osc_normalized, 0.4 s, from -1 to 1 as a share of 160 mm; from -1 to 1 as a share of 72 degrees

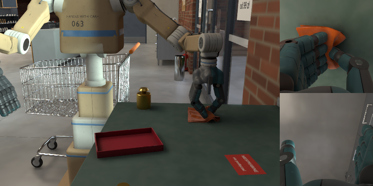R 662 -241 77, 0 0 -100, 0 100 0, 156, tips 0 -96 181, 43 93 184, 14 93 184, -14 93 184, -43 93 184. L 523 588 33, 0 0 -100, 1 100 -1, 0, tips 0 18 181, 43 -8 179, 14 -8 179, -14 -8 179, -43 -8 179. Camera 1566 424 401, -96 -9 -28, -9 100 -1

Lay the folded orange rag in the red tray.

[0.000, 0.000, 0.000, 0.000, 0.000, 0.000, -1.00, 0.000, 0.000, 0.000, 0.000, 0.000, 0.000, 0.000, 0.000, 0.000, 0.000, 0.000, 0.000, 0.000, 0.000, 0.000, 0.014, -0.088, 0.224, 0.000, 0.000, 0.000, 1.00, 0.000, 0.000, 0.000, 0.000, 0.000, 0.000, 0.000, 0.000, 0.000, 0.000, 0.000, 0.000, 0.000, 0.000, 0.000]
